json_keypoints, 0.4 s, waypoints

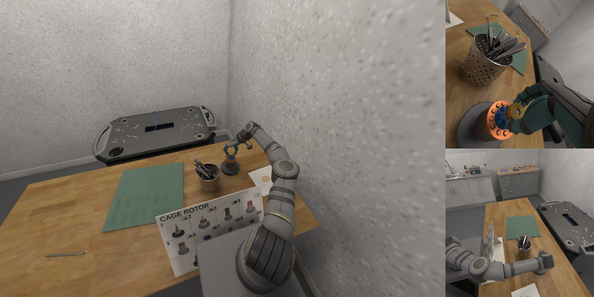R 595 -101 149, -1 0 -100, 40 92 0, 29, tips 13 18 105, 20 59 106, 5 60 106. Base. Camera 18 133 816, 67 -21 -71, -30 -95 0
{"arm": {"points": [595.3, -100.8, 269.3, 585.0, -123.2, 149.3, 604.5, -78.6, 149.2], "thumb": [12.6, 18.3, 105.0], "index": [19.9, 59.2, 105.6], "middle": [5.3, 59.9, 105.6]}, "base": [0.0, 0.0, 0.000]}

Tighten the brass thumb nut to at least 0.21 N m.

{"arm": {"points": [596.0, -100.8, 269.4, 583.1, -110.3, 149.5, 607.2, -91.0, 149.4], "thumb": [13.6, 32.0, 101.7], "index": [18.9, 54.0, 104.5], "middle": [5.3, 54.9, 103.5]}, "base": [0.0, -0.1, 0.000]}
